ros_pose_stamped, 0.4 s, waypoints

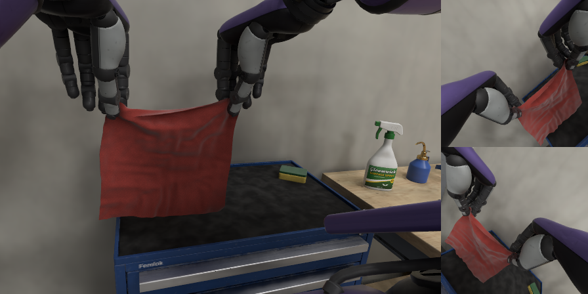R 616 328 319, 23 7 -97, 93 27 24, 0, tips 26 73 218, 37 93 221, 7 89 220, -22 88 213, -48 91 191. L 615 574 318, 24 -4 -97, -96 15 -24, 0, tips 26 -70 218, 37 -93 221, 7 -89 218, -22 -88 213, -48 -92 191. Camera 12 541 431, 90 -29 -32, -29 -96 5
right_pose: {position: {x: 0.6158, y: 0.3285, z: 0.3189}, orientation: {x: 0.596, y: 0.794, z: 0.098, w: 0.073}}
right_gripper: {position: 0.0000}
right_thumb: {thumb_x: 0.0261, thumb_y: 0.0730, thumb_z: 0.2179}
right_index: {index_x: 0.0366, index_y: 0.0934, index_z: 0.2209}
right_middle: {middle_x: 0.0072, middle_y: 0.0891, middle_z: 0.2205}
right_ring: {ring_x: -0.0218, ring_y: 0.0881, ring_z: 0.2126}
right_little: {little_x: -0.0477, little_y: 0.0913, little_z: 0.1912}
left_pose: {position: {x: 0.6149, y: 0.5745, z: 0.3185}, orientation: {x: -0.646, y: 0.754, z: -0.093, w: 0.078}}
left_gripper: {position: 0.0000}
left_thumb: {thumb_x: 0.0257, thumb_y: -0.0703, thumb_z: 0.2181}
left_index: {index_x: 0.0375, index_y: -0.0926, index_z: 0.2211}
left_middle: {middle_x: 0.0068, middle_y: -0.0888, middle_z: 0.2179}
left_ring: {ring_x: -0.0217, ring_y: -0.0877, ring_z: 0.2130}
left_little: {little_x: -0.0483, little_y: -0.0916, little_z: 0.1912}

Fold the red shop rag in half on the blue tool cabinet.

right_pose: {position: {x: 0.6263, y: 0.3288, z: 0.3009}, orientation: {x: 0.596, y: 0.794, z: 0.098, w: 0.073}}
right_thumb: {thumb_x: 0.0286, thumb_y: 0.0993, thumb_z: 0.2086}
right_index: {index_x: 0.0353, index_y: 0.0756, index_z: 0.2146}
right_middle: {middle_x: 0.0079, middle_y: 0.0808, middle_z: 0.2163}
right_little: {little_x: -0.0482, little_y: 0.0921, little_z: 0.1912}
left_pose: {position: {x: 0.6248, y: 0.5729, z: 0.3010}, orientation: {x: -0.646, y: 0.754, z: -0.093, w: 0.078}}
left_thumb: {thumb_x: 0.0286, thumb_y: -0.0975, thumb_z: 0.2083}
left_index: {index_x: 0.0353, index_y: -0.0742, index_z: 0.2144}
left_middle: {middle_x: 0.0075, middle_y: -0.0852, middle_z: 0.2163}
left_little: {little_x: -0.0482, little_y: -0.0918, little_z: 0.1912}
